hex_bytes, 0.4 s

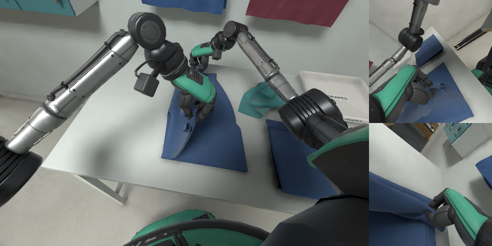R 72 430 589, 0 99 11, -89 -5 45, 0, tips 15 42 123, 19 58 126, 4 56 125, -12 51 122, -28 52 109. L 36 326 252, -4 100 0, -100 -4 7, 0, tips 14 -40 123, 18 -55 126, 3 -54 126, -13 -48 122, -28 -50 109. Base. Head -20 49. Camera 507, 3 81 58, 100 -4 0

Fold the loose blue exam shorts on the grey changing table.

7EE7AD8886B48277A7FFF8008008008008008008008008008067F48038008008008306019A77167E8879FFF800800800800800800800800800800800800800800800800800800800800
